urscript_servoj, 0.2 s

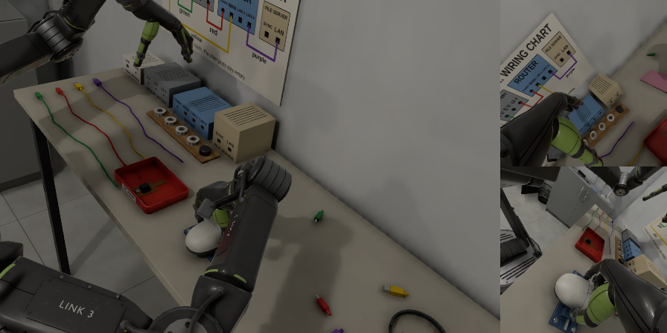R joints 80 46 -72 93 -66 79 125, 455 -140 42, 0 0 -100, -20 98 0, 36, tips 15 11 124, 16 80 125, 6 45 63, -10 43 56, -22 42 51. L joints 88 40 -42 105 65 -115 47, 483 216 239, 0 0 -100, -100 0 0, 96, tips 15 12 123, 21 -106 124, 4 -106 125, -13 -107 122, -28 -104 102. Torso joints 279. Base. Camera 153 -697 685, 44 67 -60, 87 -47 12
servoj([1.4012, 0.7958, -1.2566, 1.6255, -1.1518, 1.3863, 2.1752]) # right
rq_move(159) # right
set_thumb([0.015, 0.011, 0.124]) # right
set_index([0.016, 0.080, 0.125]) # right
set_middle([0.006, 0.045, 0.063]) # right
set_ring([-0.010, 0.043, 0.056]) # right
set_little([-0.022, 0.042, 0.051]) # right
servoj([1.5384, 0.7046, -0.7267, 1.8406, 1.1401, -2.0131, 0.8199]) # left
rq_move(0) # left
set_thumb([0.015, 0.012, 0.123]) # left
set_index([0.021, -0.106, 0.124]) # left
set_middle([0.004, -0.106, 0.125]) # left
set_ring([-0.013, -0.107, 0.122]) # left
set_little([-0.028, -0.104, 0.102]) # left
set_torso([0.279])
set_base([0.000, 0.000, 0.0000])

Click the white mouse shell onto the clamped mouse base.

servoj([1.3973, 0.7958, -1.2582, 1.6237, -1.1539, 1.3838, 2.1707]) # right
rq_move(199) # right
set_thumb([0.016, 0.025, 0.123]) # right
set_index([0.017, 0.067, 0.124]) # right
set_little([-0.021, 0.041, 0.051]) # right
set_base([0.000, 0.000, 0.0001])
